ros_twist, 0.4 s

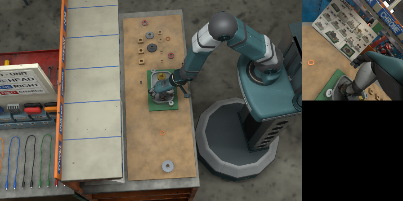R 488 -54 166, 0 0 -100, 99 -16 0, 71, tips 15 4 125, 24 89 126, 7 89 126. Camera 603 628 1827, -3 -37 -93, -98 19 -4

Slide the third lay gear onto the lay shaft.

twist: {linear: {x: 0.028, y: 0.224, z: -0.075}, angular: {x: 0.00, y: 0.00, z: 0.52}}
gripper: {position: 0.071}
thumb: {thumb_x: 0.000, thumb_y: 0.000, thumb_z: 0.000}
index: {index_x: 0.000, index_y: 0.000, index_z: 0.000}
middle: {middle_x: 0.000, middle_y: 0.000, middle_z: 0.000}
